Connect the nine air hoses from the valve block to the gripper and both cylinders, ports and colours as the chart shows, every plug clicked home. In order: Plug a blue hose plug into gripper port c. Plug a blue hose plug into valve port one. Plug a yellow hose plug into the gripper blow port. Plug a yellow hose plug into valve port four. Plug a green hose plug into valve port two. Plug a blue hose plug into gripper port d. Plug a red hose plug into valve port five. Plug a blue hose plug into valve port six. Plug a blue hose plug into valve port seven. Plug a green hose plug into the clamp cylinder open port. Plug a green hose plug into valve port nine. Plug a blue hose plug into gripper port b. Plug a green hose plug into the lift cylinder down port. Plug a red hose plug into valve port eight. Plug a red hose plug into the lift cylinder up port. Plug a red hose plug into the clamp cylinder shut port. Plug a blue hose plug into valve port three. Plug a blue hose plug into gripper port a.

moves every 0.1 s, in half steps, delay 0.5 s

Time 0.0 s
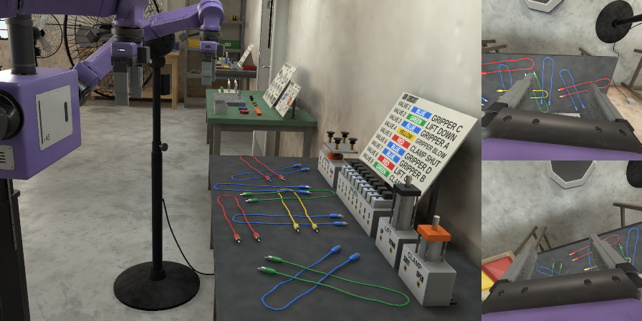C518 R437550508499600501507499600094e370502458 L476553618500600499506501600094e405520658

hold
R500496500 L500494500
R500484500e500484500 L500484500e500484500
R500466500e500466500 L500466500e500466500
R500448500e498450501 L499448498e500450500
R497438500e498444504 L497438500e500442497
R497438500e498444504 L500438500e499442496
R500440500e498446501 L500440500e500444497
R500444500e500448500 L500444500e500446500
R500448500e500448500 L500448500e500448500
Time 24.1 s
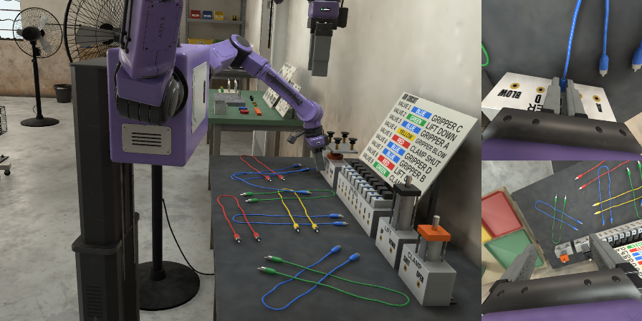C518 R539525474499600501508499600094e471477425 L580629639527596501491502600012e497528649

hold
hold
L496498498
L494498499
hold
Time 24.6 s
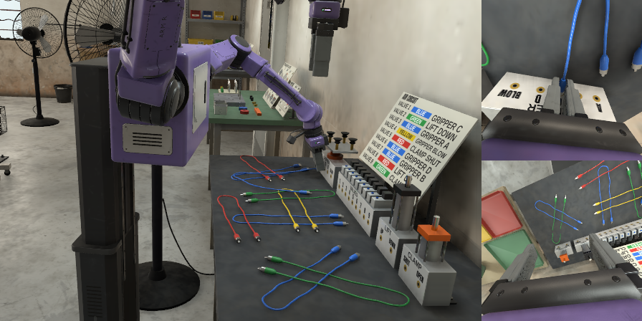C518 R539525474499600501508499600094e471477425 L580629639528596501491502600012e496528649

hold
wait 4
L494498499501500502515
L497498500501500502512
hold
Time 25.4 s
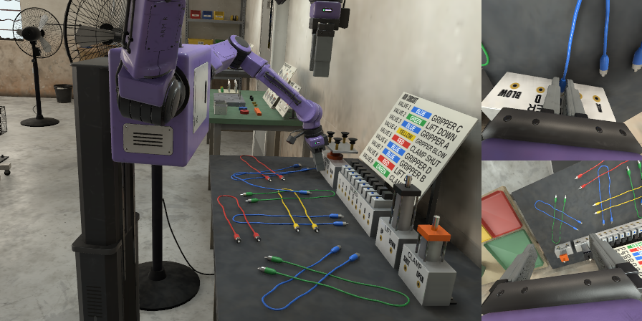C518 R540525475499600501508499600094e471477425 L580629639528596501491502600012e496529650

L502496499
L497490500
L493478498e472510513
L483466490
L473460478498502501500
L463462460500504503500
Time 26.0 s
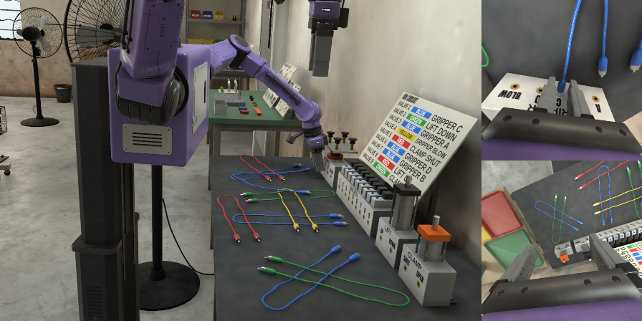C518 R539525475499600501508499600094e472477425 L579629639528596501491501600024e496528649

L458468447500506503500
L453474437500506503500
L454476435500506503500e442584509
L453478437501506504500
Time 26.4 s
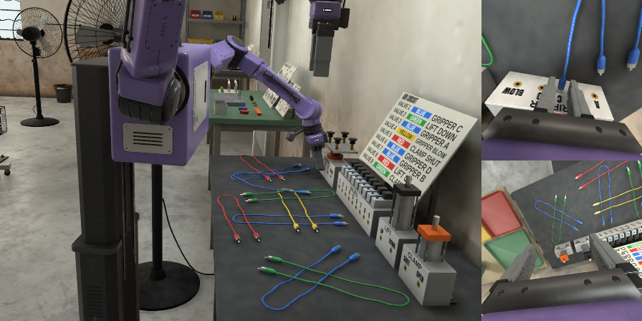C518 R540525475499600501508499600094e472476425 L578626639528596501491501600024e492530651

L455478443501506504500
L463482453
L474486465500504503500
L484492479
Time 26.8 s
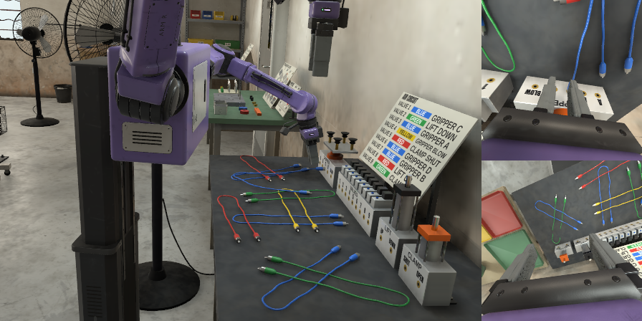C518 R539525474499600501508499600094e472476425 L571620631527596500494502600024e481538655

hold
hold
hold
hold
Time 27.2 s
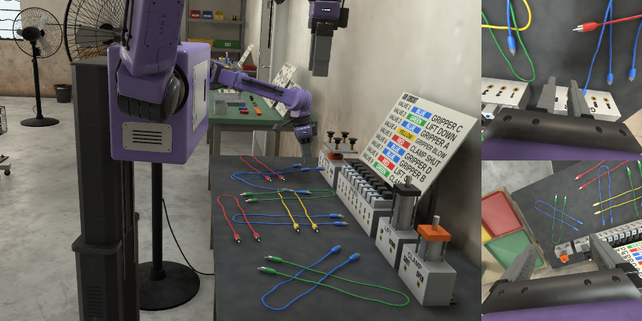C518 R539525474499600501508499600094e472476425 L564616621525597499497501600024e474549655

L500506487500500503500
L500514473501500504500
L497524455502502509500e569402496
L494530442501502512500
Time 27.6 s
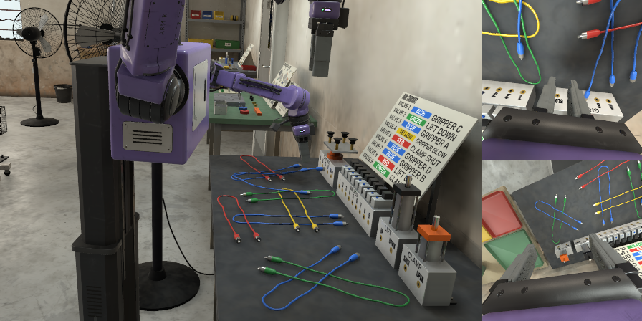C518 R539525475499600501508499600094e472476425 L562615618524597499499502600024e474550655

L493536430498502514500
L491540422499502516500e615408449
L491542417498504514500
L490540420498504514500
L491532434497504512500
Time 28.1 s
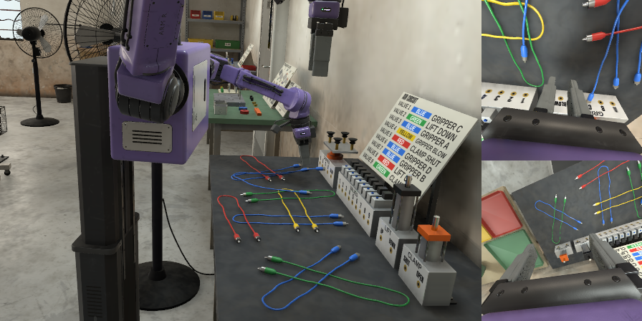C518 R539525475499600501508499600094e472476425 L562617615522598499499501600024e480541655

L491524452497502510500
L494514472
hold
hold
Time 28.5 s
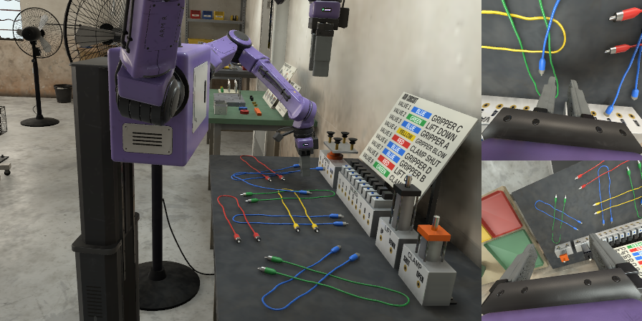C518 R539525474499600501508499600094e472476425 L560624603513599500500500600024e499523647

hold
hold
hold
L499504498
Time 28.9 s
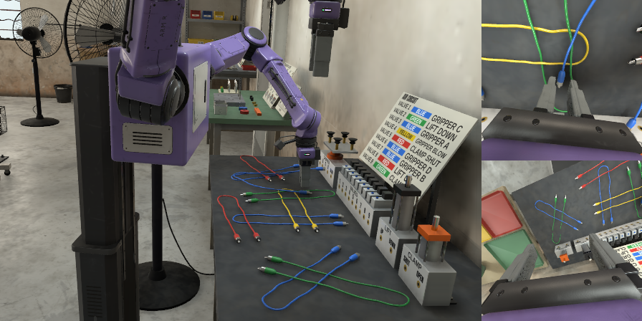C518 R539525474499600501508499600094e472476425 L559629593507600499501501600024e509521640

L499508498
L496512498
L497512500
L499512498
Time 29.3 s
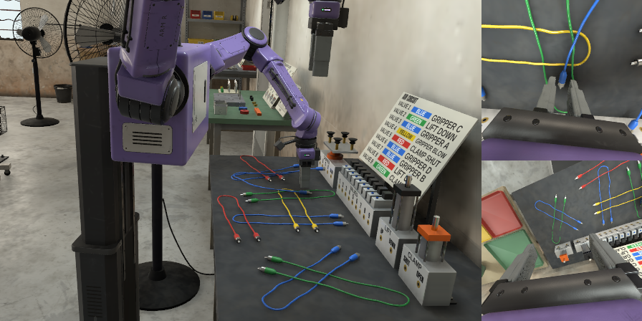C518 R539525475499600501508499600094e472476425 L559629593507600498501502600024e509521640

L500512500
L499514498
L499514498
L500514500
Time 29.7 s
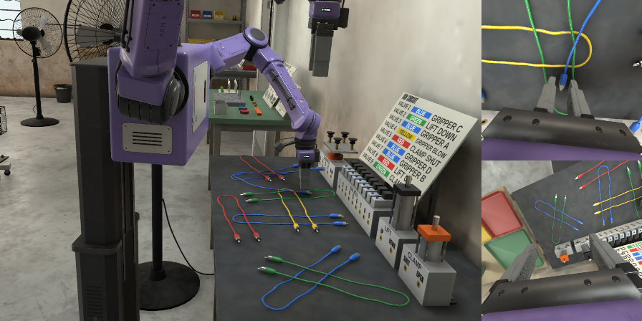C518 R539525474499600501508499600094e472476425 L559630593507600498501502600024e510521640

L500512500
L500510500
hold
L502504499
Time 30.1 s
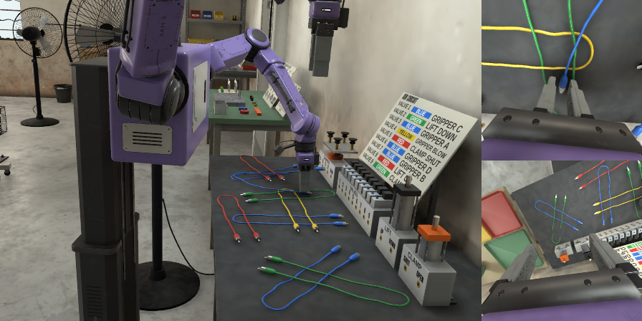C518 R539525474499600501508499600094e472476425 L558633593507600498501502600024e511522639

L500504500
L500504500
L500504500
hold
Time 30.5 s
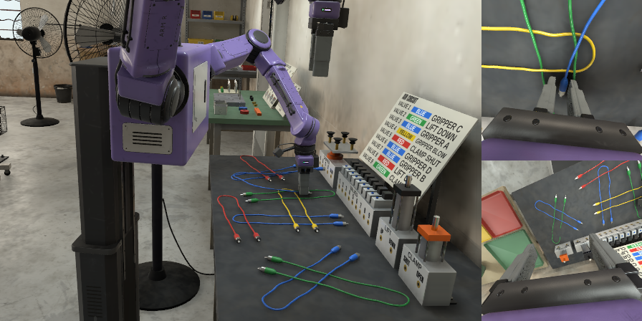C518 R539525474499600501508499600094e472476425 L558635592507600498501502600024e512523638

hold
hold
L500502500500500500476
hold
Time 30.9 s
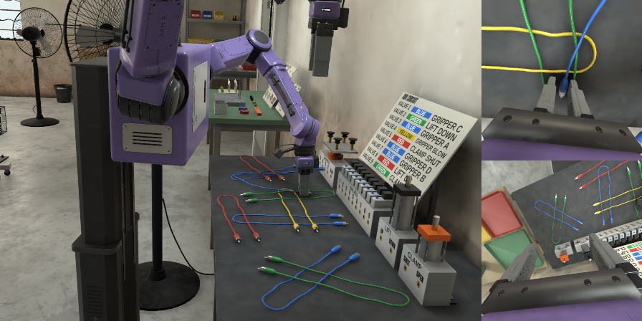C518 R539525474499600501508499600094e472476425 L558635592507600498501502600024e513523638

hold
L498502501
hold
hold
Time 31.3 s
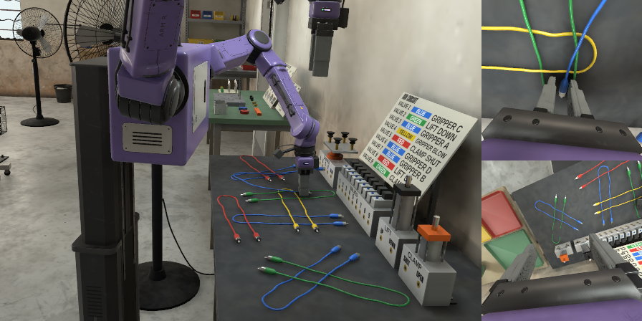C518 R539525474499600501508499600094e472476425 L558636592507600498501502600022e513523638

hold
L500494500e495504506
L500484500
L508474501500498500500
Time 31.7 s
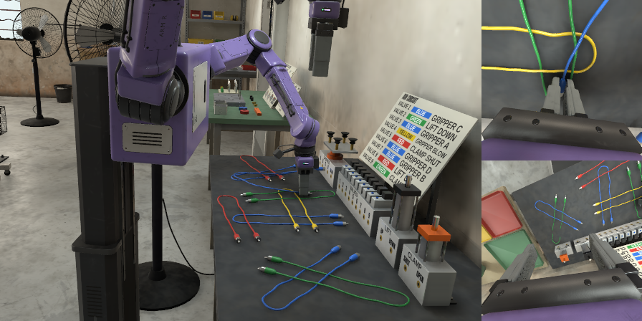C518 R539525474499600501508499600094e472476425 L558636592507600498501501600012e513523638

L518470501499496498500
L531472502500494497500
L543478501501492494500
L554486502501490494500
L560492503500490493500
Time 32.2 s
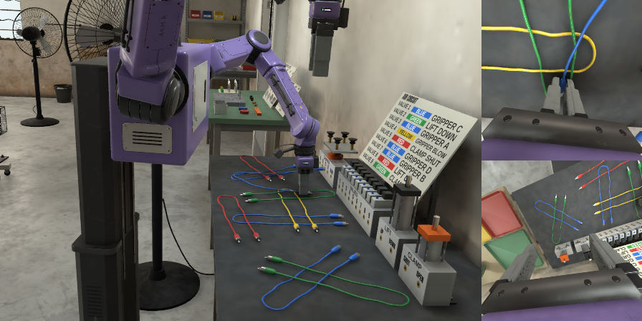C518 R539525474499600501508499600094e472476425 L558635593507600498501501600012e512523639

L561496505500490493500e523504480
L558500504500492493500
L548502504
L534502502
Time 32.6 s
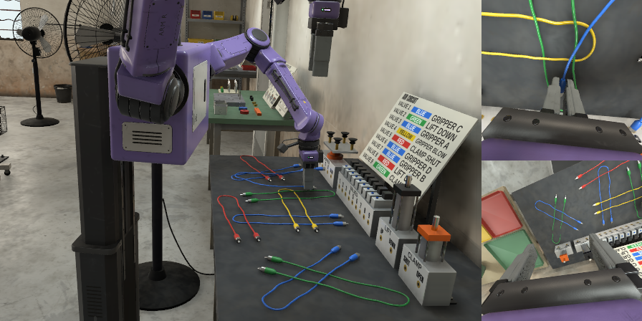C518 R539525474499600501508499600094e472476425 L563630593509600499498502600012e512521638

L518500501
hold
hold
hold
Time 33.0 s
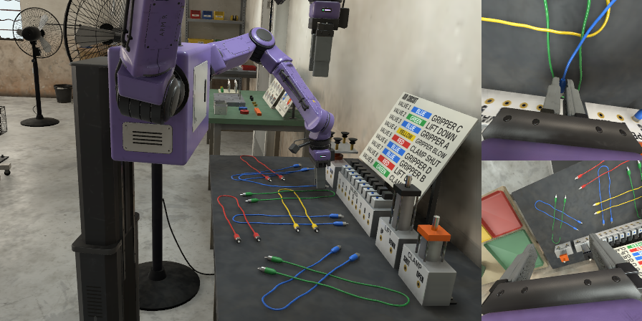C518 R539525474499600501508499600094e472476425 L572629593512599499493502600012e516521635

L500500500
L503500500
L507500500
L510498500
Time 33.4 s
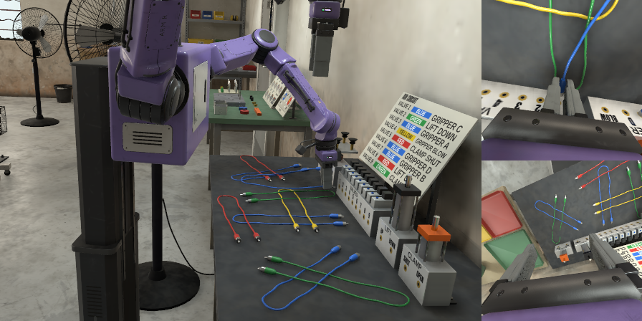C518 R539525474499600501508499600094e472476425 L578630594513599499492502600012e518522633

L510498500
L508498501
L508500501
L508500501
L507500502
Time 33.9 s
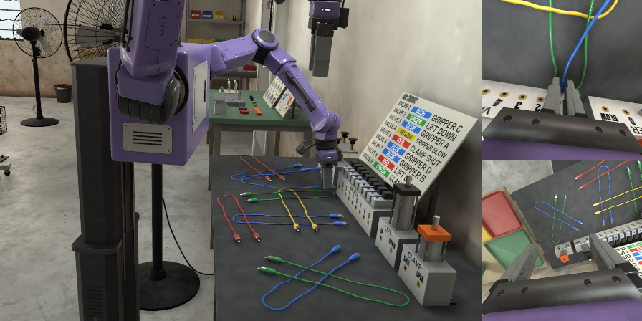C518 R539525474499600501508499600094e472476425 L578630594514599499492502600012e518522633

L506500501
L504500499
L506498501
L507498502
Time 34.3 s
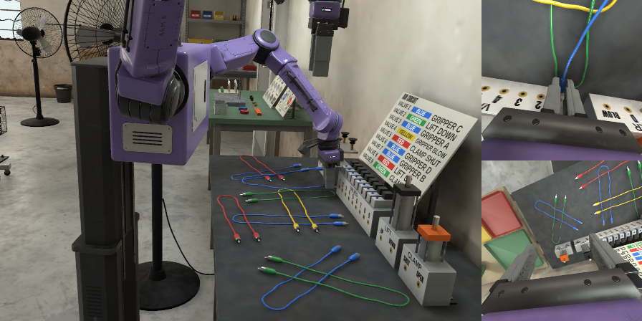C518 R539525474499600501508499600094e472476425 L580629594514599499492502600012e519522632

hold
L507500502502498499500
L508500501
L510500503
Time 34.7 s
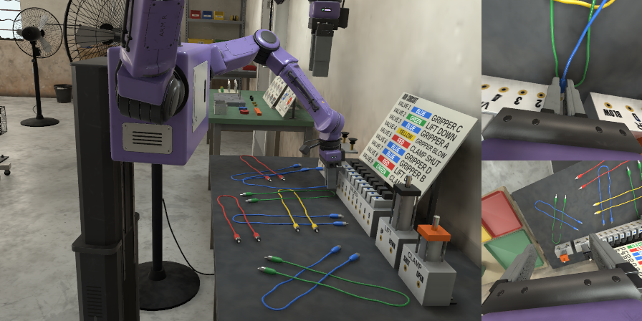C518 R539525474499600501508499600094e472476425 L581629594513599499492502600012e520522632

L510500503
L512500503
hold
L512500503
